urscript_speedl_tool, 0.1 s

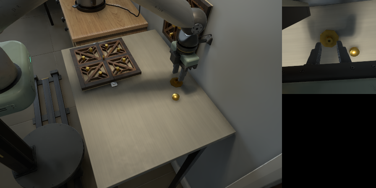R 164 535 520, -1 100 0, 39 0 -92, 34. Camera 1403, 3 79 62, 100 -4 0

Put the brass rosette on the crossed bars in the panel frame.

speedl(in_tool([0.004, -0.002, 0.086, 0.00, 0.00, 0.00]), a=5)
rq_move(176)
